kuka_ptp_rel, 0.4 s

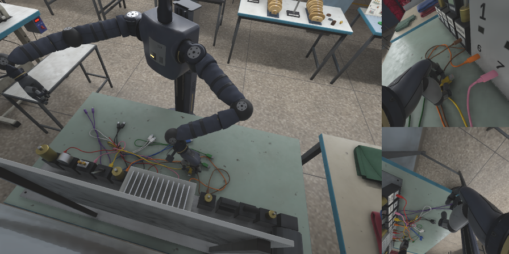R joints 86 29 -81 28 -66 98 -103, 656 -244 154, -24 91 -34, 9 -33 -94, 10, tips 18 29 107, 18 65 108, 6 43 74, -10 41 66, -22 40 59. L joints 60 76 -84 112 48 -101 162, 406 498 4, 23 11 -97, 45 -89 0, 4, tips 18 -33 106, 19 -59 109, 7 -45 63, -11 -43 56, -22 -42 51. Torso joints 660. Base. Camera 683 678 862, -46 -34 -82, -65 76 5

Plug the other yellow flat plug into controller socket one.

R: PTP_REL {A1 -0.03, A2 0.04, A3 0.01, A4 -0.03, A5 0.02, A6 0.01, A7 -0.08}
L: PTP_REL {A1 0.08, A2 0.09, A3 0.10, A4 0.18, A5 0.06, A6 -0.19, A7 -0.03}
L: GRIP(14.8)
L: SET_thumb({thumb_x -1.8, thumb_y 20.4, thumb_z 7.3})
L: SET_index({index_x -4.0, index_y -22.1, index_z 7.3})
L: SET_middle({middle_x 0.0, middle_y 0.7, middle_z 8.2})
L: SET_ring({ring_x 0.2, ring_y 0.9, ring_z 5.0})
L: SET_little({little_x 0.8, little_y 1.5, little_z 3.9})
